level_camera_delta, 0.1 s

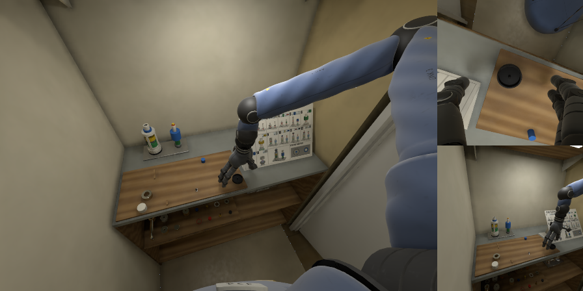R 88 656 475, -5 100 5, -84 -2 -54, 152, tips 0 -89 177, 15 86 178, -15 86 178. Camera 1542, 0 70 71, 100 0 0

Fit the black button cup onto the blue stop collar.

R500509501500500500478t500512500i500488500m500488500
